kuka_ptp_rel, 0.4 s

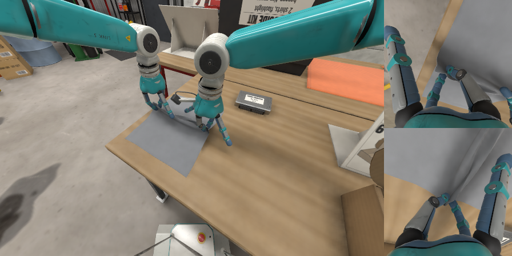R joints 65 18 -84 74 70 -72 120, 435 -44 840, 0 0 -100, 67 -74 0, 1, tips 0 -5 125, 95 0 110, 0 10 125, -93 0 111. L joints 66 16 -78 43 -102 69 -7, 548 130 839, 0 0 -100, 67 -74 0, 0, tips 0 4 125, 95 0 110, 0 -9 126, -94 0 110. Torso joints 557. Base. Head 0 48. Camera 155 0 1149, 67 0 -74, 0 -100 0

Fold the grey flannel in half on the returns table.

R: PTP_REL {A1 0.00, A2 -0.08, A3 0.22, A4 -0.28, A5 0.43, A6 -0.23, A7 -0.42}
R: GRIP(0.0)
R: SET_thumb({thumb_x 0.0, thumb_y 14.7, thumb_z -9.6})
R: SET_index({index_x -5.3, index_y 0.0, index_z 5.2})
R: SET_middle({middle_x 0.0, middle_y -20.4, middle_z -15.2})
R: SET_ring({ring_x 5.5, ring_y 0.0, ring_z 4.9})
L: PTP_REL {A1 -0.02, A2 0.16, A3 -0.01, A4 0.28, A5 -0.04, A6 0.01, A7 0.13}
L: SET_thumb({thumb_x 0.0, thumb_y -11.2, thumb_z -7.7})
L: SET_index({index_x -4.6, index_y 0.0, index_z 3.6})
L: SET_middle({middle_x 0.0, middle_y 17.4, middle_z -13.6})
L: SET_ring({ring_x 4.7, ring_y 0.0, ring_z 4.5})
